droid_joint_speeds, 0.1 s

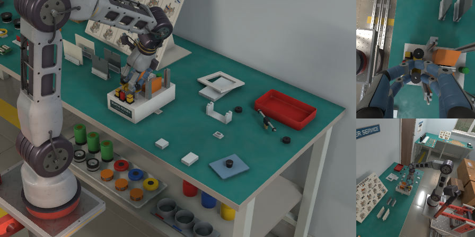R joints 11 1 119 23 68 -28, 692 20 120, -5 37 -93, 99 12 0, 0, tips 18 -6 143, 18 4 142, -18 18 146, -18 -17 146. Torso joints 156. Base. Camera -389 -1053 1100, 62 51 -59, 64 -76 2

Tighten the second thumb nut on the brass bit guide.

[0.03, -0.02, 0.03, 0.02, -0.03, 0.16, 1.00, 0.000, 0.000, 0.000, 0.000, 0.000, 0.000, 0.000, 0.000, 0.000, 0.000, 0.000, 0.000, 0.000, 0.000, 0.000, 0.00]
